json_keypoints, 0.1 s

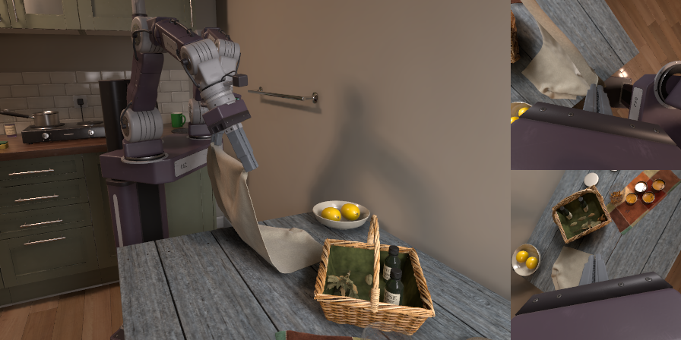R 509 -370 1087, 43 2 -90, -8 -100 -6, 3. L 308 -161 1089, -6 -22 -97, -99 12 3, 2. Camera 819 -1084 1297, -37 89 -27, 92 38 -1
{"right": {"points": [457.1, -372.7, 1195.2, 509.9, -359.2, 1087.7, 508.2, -381.6, 1086.4]}, "left": {"points": [315.1, -134.6, 1206.1, 297.3, -159.7, 1089.6, 319.5, -162.4, 1088.9]}}

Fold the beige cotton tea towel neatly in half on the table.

{"right": {"points": [433.2, -401.6, 1158.6, 481.0, -387.7, 1048.7, 478.9, -412.3, 1047.4]}, "left": {"points": [296.9, -159.3, 1164.0, 269.6, -188.2, 1050.4, 289.3, -190.8, 1048.1]}}
